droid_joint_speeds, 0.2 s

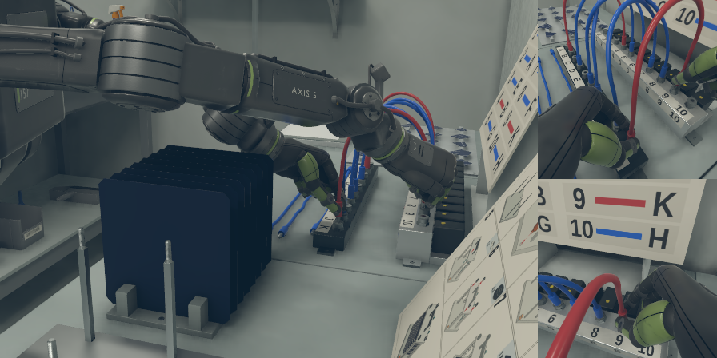R joints 91 21 -109 57 81 -27 79, 729 -82 90, 17 59 -79, 95 -30 -1, 0, tips 16 38 123, 17 57 125, 6 45 63, -10 43 56, -22 42 51. L joints 78 -2 -93 77 27 -93 153, 591 -76 65, 53 -34 -78, -53 -85 0, 0, tips 16 -37 124, 16 -57 125, 7 -45 63, -10 -43 56, -21 -42 51. Torso joints 372. Base. Camera 475 -964 391, 1 95 -31, 100 0 2

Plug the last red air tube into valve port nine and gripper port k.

[-0.02, -0.01, 0.00, -0.01, -0.01, 0.02, 0.01, 1.00, 0.000, 0.007, -0.001, 0.002, -0.006, -0.005, 0.000, 0.000, 0.000, 0.000, 0.000, 0.000, 0.000, 0.000, 0.000, -0.09, 0.00, 0.09, -0.03, -0.11, -0.01, -0.07, 1.00, 0.000, 0.000, 0.000, 0.001, 0.006, 0.000, 0.000, 0.000, 0.000, 0.000, 0.000, 0.000, 0.000, 0.000, 0.000, -0.006, 0.000, 0.000, 0.00]
